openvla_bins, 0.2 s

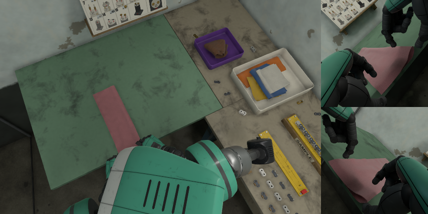R -87 193 1211, -41 12 90, -76 -60 -26, 24, tips 15 20 124, 15 74 125, 6 44 74, -10 40 66, -22 39 60. L -182 255 1192, 4 -9 100, -6 99 9, 25, tips 15 -19 124, 15 -75 126, 6 -44 74, -10 -40 66, -21 -39 60. Base. Camera 2042, 0 -39 -92

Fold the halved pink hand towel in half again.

130 133 131 136 115 135 67 128 127 128 128 129 128 128 128 128 128 128 128 128 128 128 129 129 131 145 131 130 68 128 128 128 128 128 128 128 128 128 128 128 128 128 128 128 128 128 128
